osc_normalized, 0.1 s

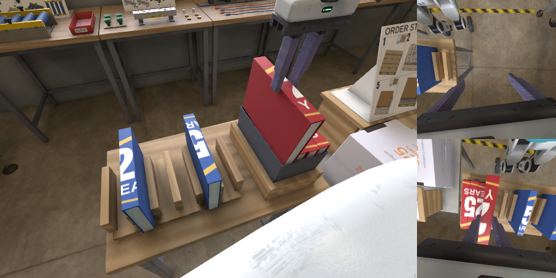R 387 -364 316, 6 0 -100, 16 99 1, 34. L 509 360 300, 0 0 -100, 0 100 0, 128. Base. Head -28 49. Camera 139 -37 558, 57 -31 -76, -47 -88 0

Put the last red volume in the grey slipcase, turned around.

[0.004, -0.005, -0.038, 0.000, 0.000, 0.000, 1.00, 0.000, 0.000, 0.000, 0.000, 0.000, 0.000, -1.00, 0.000, 0.000, 0.000, 0.000, 0.000]
